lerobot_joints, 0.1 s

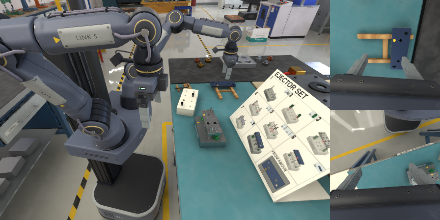R joints -18 -10 -1 103 -19 93 17, 302 -242 281, 0 0 -100, 0 100 0, 110. L joints 27 40 29 63 -39 82 12, 564 370 120, 0 0 -100, -17 99 0, 78. Torso joints 480. Base. Camera 433 -616 589, -19 76 -62, 97 22 -2
{"right_j1.pos": -17.9, "right_j2.pos": -10.3, "right_j3.pos": -0.9, "right_j4.pos": 103.1, "right_j5.pos": -19.3, "right_j6.pos": 93.2, "right_j7.pos": 16.9, "right_grip.pos": 100, "left_j1.pos": 27.0, "left_j2.pos": 40.2, "left_j3.pos": 29.4, "left_j4.pos": 62.8, "left_j5.pos": -38.8, "left_j6.pos": 81.6, "left_j7.pos": 12.1, "left_grip.pos": 71, "t1.pos": 480.1, "forward.pos": 0.0, "left.pos": 0.0, "turn_left.pos": 0.0}

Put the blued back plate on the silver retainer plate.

{"right_j1.pos": -17.9, "right_j2.pos": -10.3, "right_j3.pos": -0.9, "right_j4.pos": 103.0, "right_j5.pos": -19.3, "right_j6.pos": 93.2, "right_j7.pos": 17.0, "right_grip.pos": 100, "left_j1.pos": 29.9, "left_j2.pos": 43.4, "left_j3.pos": 27.4, "left_j4.pos": 58.7, "left_j5.pos": -39.2, "left_j6.pos": 79.9, "left_j7.pos": 9.7, "left_grip.pos": 71, "t1.pos": 480.0, "forward.pos": 0.0, "left.pos": 0.0, "turn_left.pos": 0.0}
